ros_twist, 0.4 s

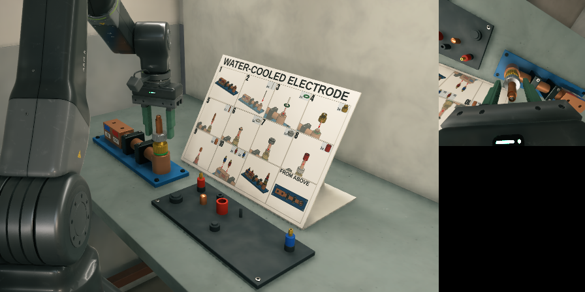R 512 275 118, 0 0 -100, -37 93 0, 47. Base. Camera -155 -508 555, 68 60 -42, 66 -75 0

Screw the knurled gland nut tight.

twist: {linear: {x: 0.001, y: -0.001, z: 0.000}, angular: {x: 0.01, y: -0.01, z: 0.02}}
gripper: {position: 0.007}
cmd_vel: {linear: {x: 0.000, y: 0.000}, angular: {z: 0.000}}
